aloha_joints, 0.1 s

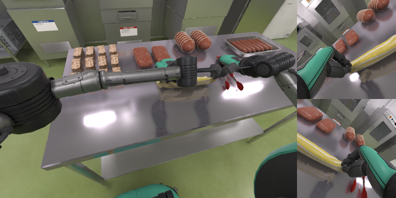R joints -13 53 30 122 47 -60 17, 482 -434 77, 27 -2 -96, 96 -10 27, 0, tips 15 41 125, 23 50 125, 4 51 125, -13 47 122, -27 49 110. L joints 90 -10 -93 81 30 -84 89, 506 -218 76, 27 -3 -96, -96 10 -27, 0, tips 15 -41 125, 23 -52 126, 4 -51 125, -13 -47 122, -28 -49 110. Torso joints 230. Camera 141 -23 426, 61 -20 -77, -27 -96 4
[1.574, -0.172, -1.623, 1.407, 0.521, -1.465, 1.556, 0.00, 0.015, -0.041, 0.125, 0.023, -0.052, 0.126, 0.004, -0.051, 0.125, -0.013, -0.047, 0.122, -0.028, -0.049, 0.110, -0.221, 0.921, 0.526, 2.128, 0.823, -1.046, 0.301, 0.00, 0.015, 0.041, 0.125, 0.023, 0.050, 0.125, 0.004, 0.051, 0.125, -0.013, 0.047, 0.122, -0.027, 0.049, 0.110, 0.230]

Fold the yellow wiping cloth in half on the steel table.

[1.455, -0.154, -1.628, 1.499, 0.363, -1.540, 1.589, 0.00, 0.018, -0.066, 0.114, 0.019, -0.038, 0.120, 0.005, -0.047, 0.122, -0.012, -0.048, 0.122, -0.027, -0.050, 0.109, -0.357, 0.779, 0.591, 2.204, 0.758, -0.970, 0.243, 0.00, 0.017, 0.065, 0.114, 0.019, 0.038, 0.121, 0.005, 0.045, 0.122, -0.013, 0.047, 0.122, -0.027, 0.049, 0.110, 0.229]
